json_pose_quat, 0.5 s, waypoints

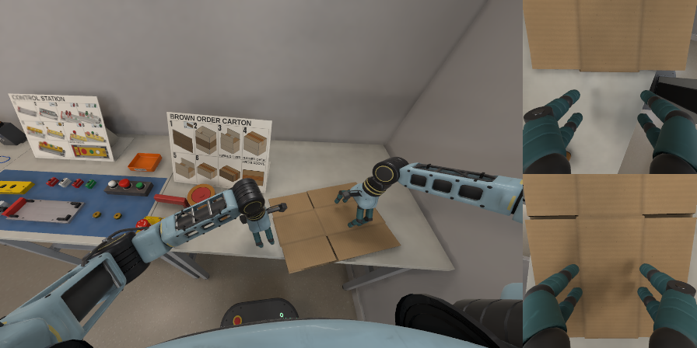R 400 -358 907, -2 17 -98, 99 10 -1, 81, tips 19 -49 131, 19 48 131, -19 49 131, -19 -49 131. L 366 -40 909, 2 -17 -98, -99 -11 0, 81, tips 19 49 131, 19 -48 131, -19 -48 131, -19 49 131. Base. Head -6 50. Camera 130 -10 1486, 64 -7 -77, -10 -99 0
{"right": {"position": [0.400, -0.358, 0.907], "rotation": [0.067, -0.667, -0.740, -0.056], "gripper": 0.081, "thumb": [0.019, -0.049, 0.131], "index": [0.019, 0.048, 0.131], "middle": [-0.019, 0.049, 0.131], "ring": [-0.019, -0.049, 0.131]}, "left": {"position": [0.366, -0.040, 0.909], "rotation": [0.059, 0.741, -0.666, 0.065], "gripper": 0.081, "thumb": [0.019, 0.049, 0.131], "index": [0.019, -0.048, 0.131], "middle": [-0.019, -0.048, 0.131], "ring": [-0.019, 0.049, 0.131]}, "base": [0.000, 0.000, 0.000], "head": [-0.105, 0.872]}

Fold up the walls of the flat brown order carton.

{"right": {"position": [0.413, -0.486, 0.909], "rotation": [0.114, -0.662, -0.734, -0.103], "index": [0.019, 0.047, 0.131], "middle": [-0.019, 0.048, 0.131], "ring": [-0.019, -0.050, 0.132]}, "left": {"gripper": 0.082, "index": [0.019, -0.049, 0.131], "middle": [-0.019, -0.049, 0.131]}}
